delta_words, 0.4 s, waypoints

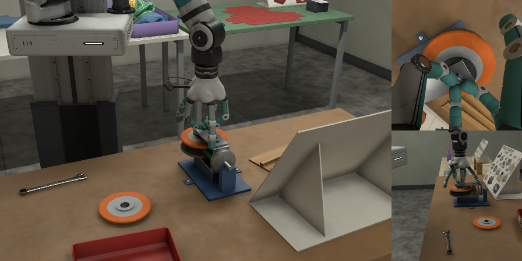R 29 546 1105, -1 100 -1, 85 1 52, 8, tips 0 -12 130, 90 -29 145, 9 11 134, -7 7 133, -94 -41 141. Camera 664, 0 45 89, 100 -1 0

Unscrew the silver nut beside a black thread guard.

R down 1 tipaway 0 open 9t500496502i513496493m501502500r497506500l491502496
